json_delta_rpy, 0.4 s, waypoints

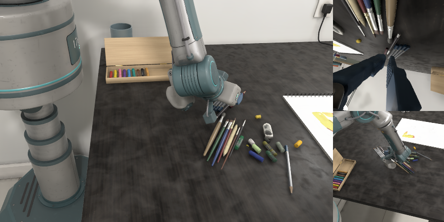R 591 -242 798, 56 59 -59, -72 69 0, 9. Camera 316 -848 1190, 14 81 -57, 99 -15 3

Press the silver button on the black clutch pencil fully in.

{"arm": {"position": {"x": 4.8, "y": -1.9, "z": -21.8}, "rotation": {"roll": 0.0, "pitch": -0.1, "yaw": -0.2}}}
